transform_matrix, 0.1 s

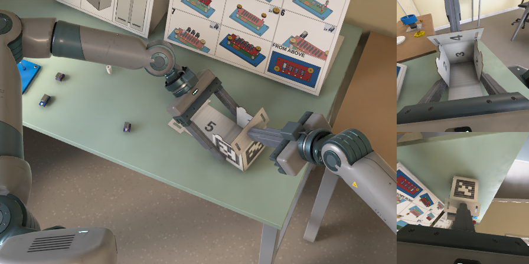R 558 40 118, 1 77 -64, -100 1 -1, 0. L 560 100 18, 0 -79 -62, -100 0 0, 92. Base. Camera 53 -283 1284, 33 32 -89, 62 -79 -5
right matrix: -0.003 -1.000 0.015 0.558 -0.641 0.013 0.767 0.040 -0.767 -0.007 -0.641 0.118; gripper: 0.000
left matrix: -0.003 -1.000 -0.004 0.560 -0.615 0.005 -0.788 0.100 0.788 0.000 -0.615 0.018; gripper: 0.092
base: 0.000 0.000 0.000

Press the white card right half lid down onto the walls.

right matrix: -0.003 -1.000 0.013 0.559 -0.641 0.012 0.768 0.044 -0.768 -0.006 -0.641 0.118
left matrix: -0.001 -1.000 -0.003 0.560 -0.618 0.003 -0.786 0.100 0.786 0.001 -0.618 0.016; gripper: 0.090
